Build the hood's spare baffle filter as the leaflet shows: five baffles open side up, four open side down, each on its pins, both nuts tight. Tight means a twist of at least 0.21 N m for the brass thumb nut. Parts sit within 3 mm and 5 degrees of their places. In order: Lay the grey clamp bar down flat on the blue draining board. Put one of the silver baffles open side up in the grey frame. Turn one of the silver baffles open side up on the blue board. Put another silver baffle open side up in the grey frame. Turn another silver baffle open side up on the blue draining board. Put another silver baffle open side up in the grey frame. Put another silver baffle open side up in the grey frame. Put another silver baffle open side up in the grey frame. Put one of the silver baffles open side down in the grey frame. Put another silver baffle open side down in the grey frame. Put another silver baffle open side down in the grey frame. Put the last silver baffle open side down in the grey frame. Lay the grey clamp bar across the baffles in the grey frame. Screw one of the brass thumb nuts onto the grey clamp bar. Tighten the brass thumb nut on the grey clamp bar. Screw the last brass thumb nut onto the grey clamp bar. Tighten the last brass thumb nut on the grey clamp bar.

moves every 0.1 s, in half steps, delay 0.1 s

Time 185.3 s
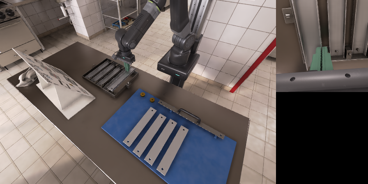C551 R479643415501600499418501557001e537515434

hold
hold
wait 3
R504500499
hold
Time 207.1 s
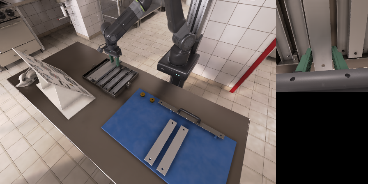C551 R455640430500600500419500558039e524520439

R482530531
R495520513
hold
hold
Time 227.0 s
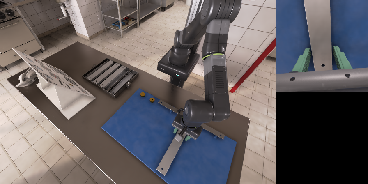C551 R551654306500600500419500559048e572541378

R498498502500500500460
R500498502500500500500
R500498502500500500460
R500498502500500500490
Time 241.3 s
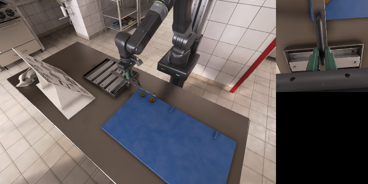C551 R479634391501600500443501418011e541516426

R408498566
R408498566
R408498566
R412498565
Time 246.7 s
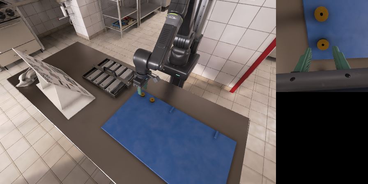C551 R505647369500600500443500418044e549519411

R502502502
hold
hold
hold
hold
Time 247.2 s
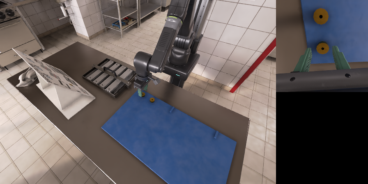C551 R505648369500600500443500418044e549520411

R499498504
hold
hold
hold
R502500500500490500500
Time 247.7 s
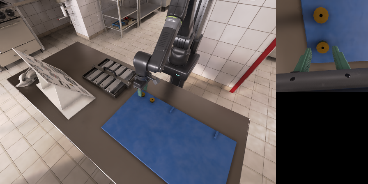C551 R505648369500600500443500418044e548520411

R502502500500480500500
R500502500500474500500
R500504500500472500500
R500510502498476500500
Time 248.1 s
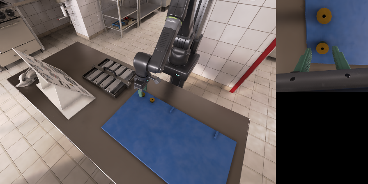C551 R505649369500600500456500410044e548520411

R500518502498482500500
R500524502
R500526502
R500516502
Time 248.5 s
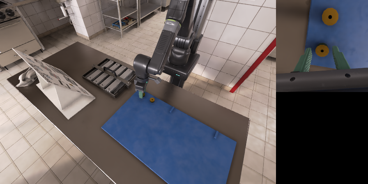C551 R505653369500600500466500406044e546522408

hold
hold
R502498500500500502460
R500498500500500502460
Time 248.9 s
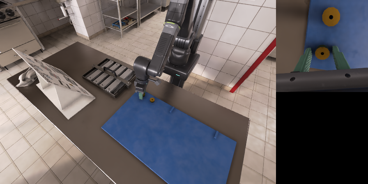C551 R505655369500600500466500406044e546522407

R500500502500500500460
R500500502500500500466
hold
hold
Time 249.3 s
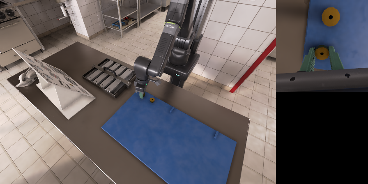C551 R505655369500600500466500406028e546523407

R502496502
R502484502
R500470500
R502454500
R502446502
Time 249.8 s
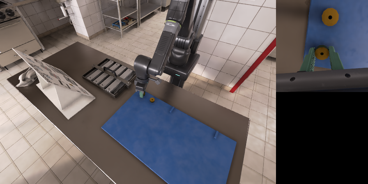C551 R505651369500600500466500406028e548520411

R502452502
R500466500
R500484500
hold
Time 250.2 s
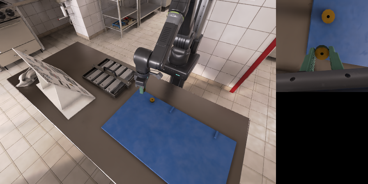C551 R505642368500600500466500406028e551517415

R500498502
hold
R499498504
R485498518500504500500
R469496534500510500500
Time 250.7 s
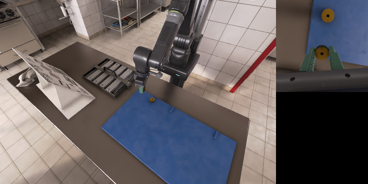C551 R503642370500600500465500406028e550517415

R448496553500518500500
R433498566500524500500
R428498571500524500500
R431498569500522500500
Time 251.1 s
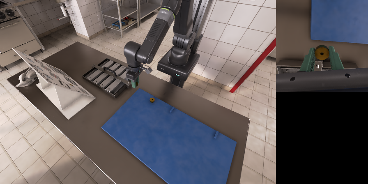C551 R490641382500600500451500413028e543517420

R446506553500518500500
R467512534500512502500
R485508516
hold
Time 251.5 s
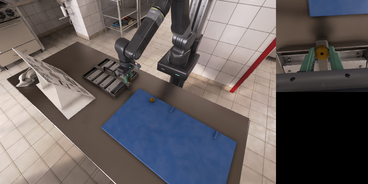C551 R481643390500600500443500418028e538518422

hold
R502498502
R502500502
R500506502
R500510500
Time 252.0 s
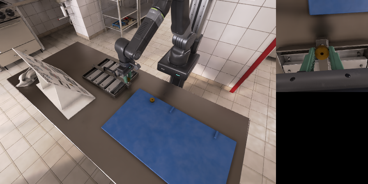C551 R481644390500600500443500418028e538519422

R500512500
R502512500
R504510501
R502512502
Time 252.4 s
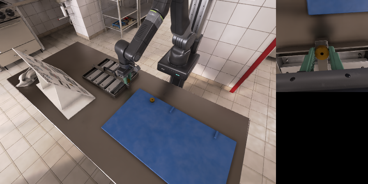C551 R481646390499600500443499418028e537519421

R502514502
R502514502502500498500
hold
hold
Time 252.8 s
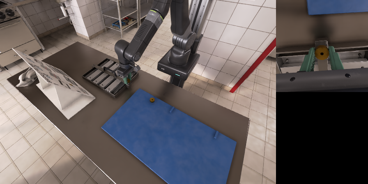C551 R481646390500600500443500418028e536520421

R502500502
R502490502
R504494501
R506502501
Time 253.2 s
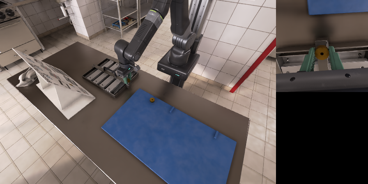C551 R481645390500600500443500418028e537519421

R506512501
R504514501
hold
hold
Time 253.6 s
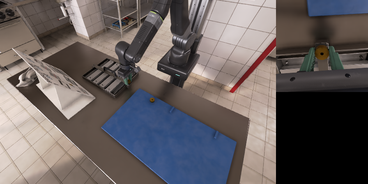C551 R482648390500600500443500418028e536520420

hold
R503500503
R502502502500506500500
R500502502500542500500
R500502502500582500500
R500502502500602500500
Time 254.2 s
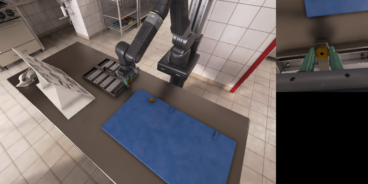C551 R482648390500600500427500431028e536520420

R500502502500606500500
R500502502500606500500
R500502502500604500500
R500502502500604500500
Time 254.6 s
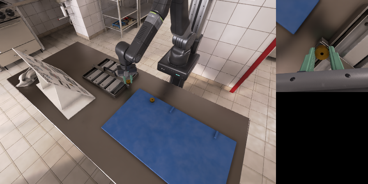C551 R482648390500600500400500502028e536520420

R500502502500606500500
R500502502500606500500
R500502502500606500500
R498502502500606500500
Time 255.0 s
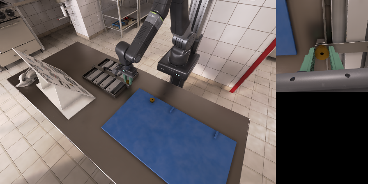C551 R482648390500600500430500571028e536520420

R498502502500604500500
R498502502500604500500
R498502502500606500500
R498502502500606500500
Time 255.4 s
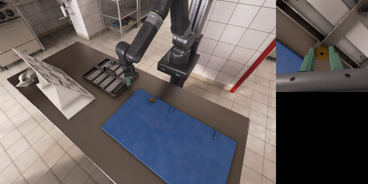C551 R482648390500600500500500600028e536520420

R499502504500606500500
R499502504500606500500
R499500504500604500500
R499500504500604500500
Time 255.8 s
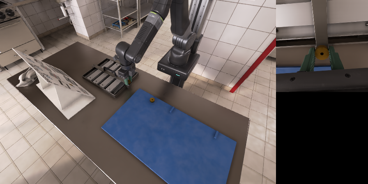C551 R482648390500600500570500571028e536520420

R501500504500606500500
R501500504500606500500
R501500504500606500500
R501500504500606500500
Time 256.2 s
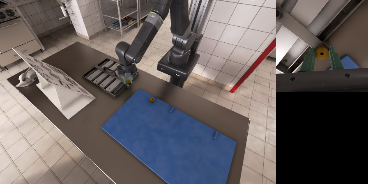C551 R482648390500600500600500502028e536520420

R501500504500598500515
R501500504500562500508
hold
R501500504500504500500
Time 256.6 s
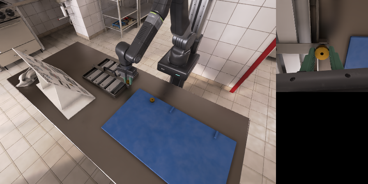C551 R482648390500600500586500448028e536520420

hold
hold
hold
hold
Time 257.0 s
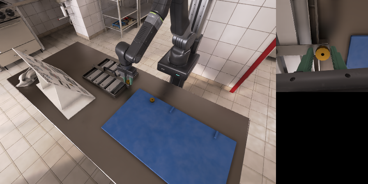C551 R482648390500600500585500448036e536520420

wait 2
R502498502500454500500
R502498502500410500500
R502498500500392500500
R502498500500390500500
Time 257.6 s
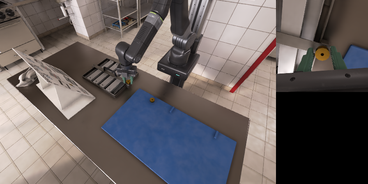C551 R482648390500600500600500498036e536520420

R502500502500390500500
R502500502500390500500
R500498502500390500500
R500498502500390500500
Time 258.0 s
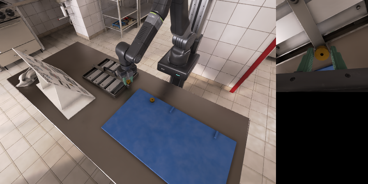C551 R482648390500600500569500572036e536520420

R502498502500390500500
R502500502500390500500
R502498502500390500500
R502498502500390500500
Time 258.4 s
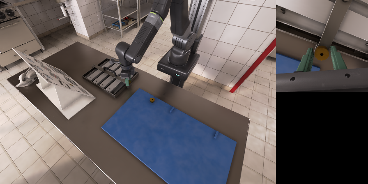C551 R482648390500600500494500600036e536520420

R502498502500390500500
R500500502500390500500
R500500502500390500500
R502498502500390500500
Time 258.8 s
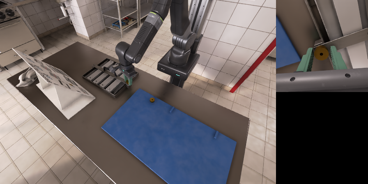C551 R481648390500600500423500564036e536520420

R502498502500390500500
R502498502500390500500
R502498502500390500500
R502498502500390500500
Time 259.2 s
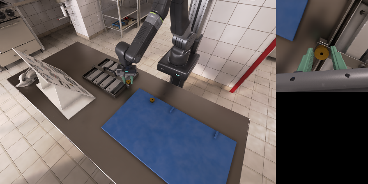C551 R482648390500600500401500487036e536520420

R502498500500390500500
R502498500500390500500
R502500500498390500500
R500500502498390500500
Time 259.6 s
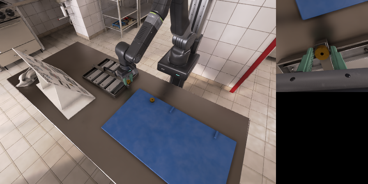C551 R482648390500600500442500418036e536520420

R500498502500390500500
R502498502500390502500
R502498502498390500500
R502498502500398500500
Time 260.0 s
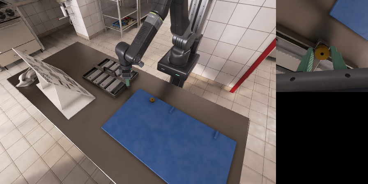C551 R482648390500600500521500402036e536520420

R500498502500436500500
R502500502500476500500
hold
R502498500500500500464
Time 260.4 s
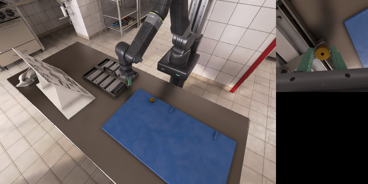C551 R482648390500600500548500412036e536520420

hold
R502498502
hold
hold
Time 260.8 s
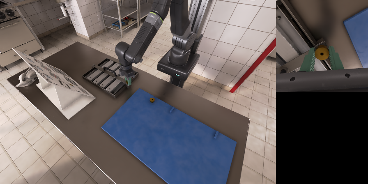C551 R482648390501600500548500412028e536520420

hold
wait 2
R502500502500546500500
R503500503500592500500
R503500503500608500500
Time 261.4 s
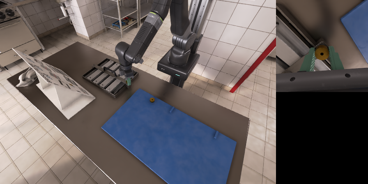C551 R482648390501600500517500401028e536520420

R501500504500610500500
R503500503500610500500
R502500502500610500500
R502500502500610500500
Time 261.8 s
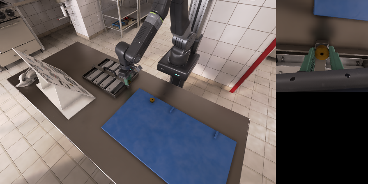C551 R482648390500600499439500421028e536520420

R500500502500610500500
R500498502502610500500
R500498502502612500500
R500498502500612500500
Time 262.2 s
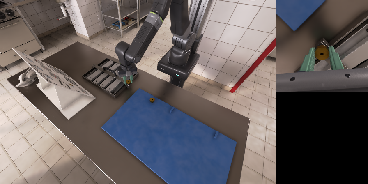C551 R482648390500600500400500491028e536520420

R500500502500610500500
R500500502500610500500
R500500502500610500500
R500498502500610500500
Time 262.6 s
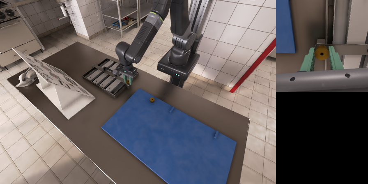C551 R482648390500600500426500567028e536520420

R500498502500610500500
R500498502500610500500
R500498502500610500500
R500498502500610500500
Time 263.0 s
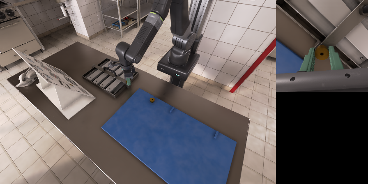C551 R482648390500600500498500600028e536520420

R500498502500610500500
R500498502500610500500
R500498502500610500500
R500498502500612500500
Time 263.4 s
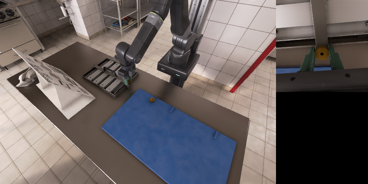C551 R482648390500600500572500569028e536520420

R501498504500612500500
R501498504500610500500
R501498504500610500500
R501498504500610500500
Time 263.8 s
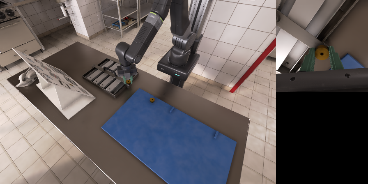C551 R482648390500600500600500494028e536520420

R501498504500602500514
R501498504500564500508
R501498504500524500500
hold
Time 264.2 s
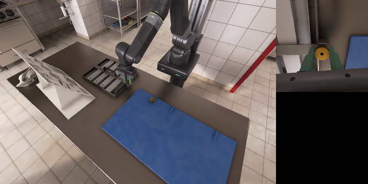C551 R482648390500600500585500447042e536520420

hold
hold
hold
hold
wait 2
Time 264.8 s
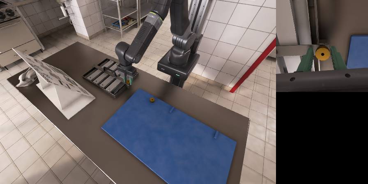C551 R482648390500600500585500447036e536520420

hold
R504498499
hold
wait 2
R502498502500454500500
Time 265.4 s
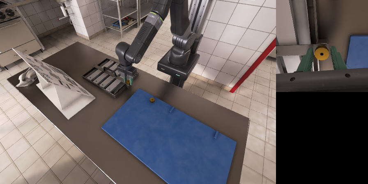C551 R482648390500600500585500448036e536520420

R502498502500410500500
R502498502500392500500
R502498502498390500500
R500498502498390500500
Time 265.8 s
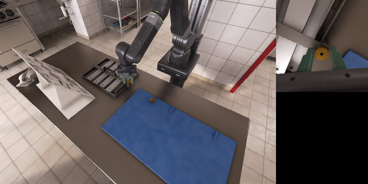C551 R482648390500600500598500518036e536520420

R500498502500390500500
R502500502500390500500
R502500502500390500500
R500500502500390500500
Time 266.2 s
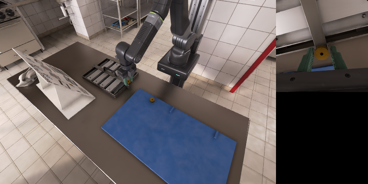C551 R482648390500600500553500585036e536520420

R500498500500390500500
R502498502500390500500
R502498502500390500500
R502500502500390500500
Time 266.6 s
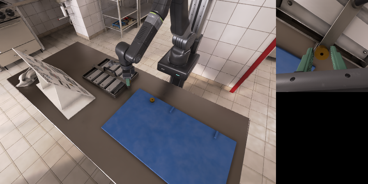C551 R482648390500600500474500597036e536520420

R502498502500390500500
R502498502500390500500
R502498502500390500500
R502498500500390500500
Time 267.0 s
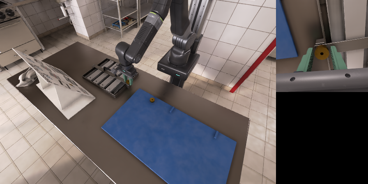C551 R482648390500600500412500547036e536520420

R502498500498390500500
R500498502498390500500
R501498504500390500500
R502498502500390502500
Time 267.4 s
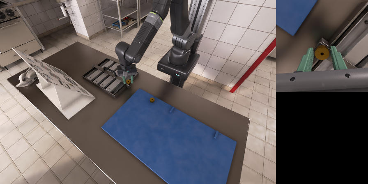C551 R482648390500600500405500467036e536520420

R502500500500390502500
R502498502500390500500
R500498502500390500500
R500498502498390500500
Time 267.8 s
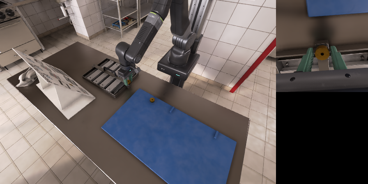C551 R482648390500600500460500408036e536520420

R502500502500390500500
R502498502500390500500
R502498502500396500500
R502498502500436500500
